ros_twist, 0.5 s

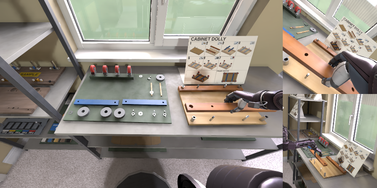R 306 -482 133, 3 10 -99, 97 -26 0, 34, tips 11 15 104, 17 62 105, 3 62 106, -11 63 102, -23 70 92. Base. Head -15 49. Camera 124 -24 557, 64 -17 -75, -26 -97 0

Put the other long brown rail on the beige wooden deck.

twist: {linear: {x: -0.024, y: -0.034, z: 0.003}, angular: {x: 0.00, y: 0.00, z: 0.01}}
gripper: {position: 0.020}
thumb: {thumb_x: 0.003, thumb_y: 0.000, thumb_z: 0.000}
index: {index_x: 0.000, index_y: 0.000, index_z: 0.000}
middle: {middle_x: 0.000, middle_y: 0.000, middle_z: 0.000}
ring: {ring_x: 0.000, ring_y: 0.000, ring_z: 0.000}
little: {little_x: 0.000, little_y: -0.002, little_z: 0.000}
cmd_vel: {linear: {x: 0.000, y: 0.000}, angular: {z: 0.000}}
head: {pan: 0.00, tilt: 0.00}
